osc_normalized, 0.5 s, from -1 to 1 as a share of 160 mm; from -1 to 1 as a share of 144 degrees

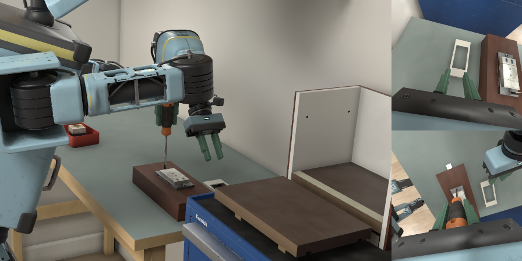R 410 61 205, 0 -1 -100, 100 5 0, 33. L 561 77 86, 12 -63 -77, -98 -18 0, 30. Base. Camera -88 -1563 728, 32 90 -31, 95 -32 5

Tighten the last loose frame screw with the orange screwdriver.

[0.011, -0.009, -0.001, 0.003, 0.000, -0.445, 1.00, 0.000, 0.000, 0.000, 0.000, 0.000, 0.000, 0.46, 0.000, 0.000, 0.000]
